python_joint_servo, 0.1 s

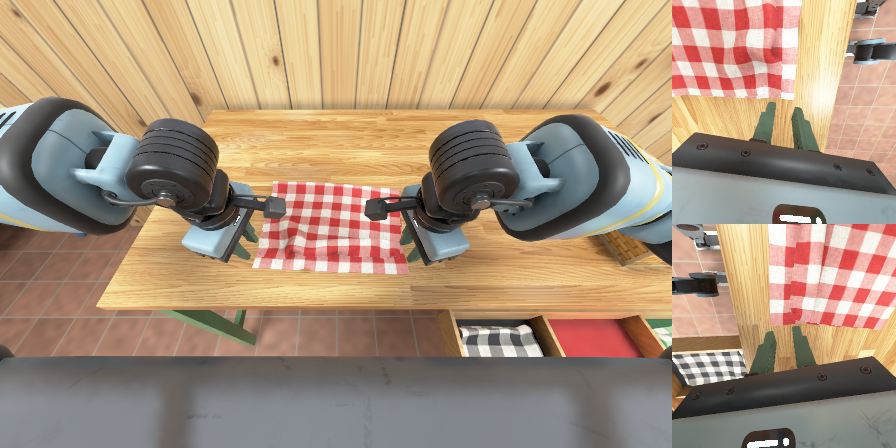R joints 109 39 -76 129 -100 100 -16, 404 -136 880, 10 0 -99, 97 24 10, 24. L joints 122 45 -91 130 -96 89 -20, 410 165 879, 11 0 -99, -96 25 -10, 24. Torso joints 354. Base. Head 0 55. Camera 204 0 1243, 57 0 -82, 0 -100 0
right.servo_j([1.896, 0.676, -1.332, 2.250, -1.737, 1.751, -0.283])
right.gripper.move(0.024)
left.servo_j([2.127, 0.793, -1.586, 2.268, -1.669, 1.552, -0.348])
left.gripper.move(0.024)
torso.move(0.354)
base.move(0.000, 0.000, 0.000)
head.move(0.001, 0.960)

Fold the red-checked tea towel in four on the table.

right.servo_j([1.880, 0.685, -1.323, 2.268, -1.746, 1.754, -0.137])
right.gripper.move(0.028)
left.servo_j([2.116, 0.798, -1.576, 2.287, -1.674, 1.558, -0.178])
left.gripper.move(0.028)
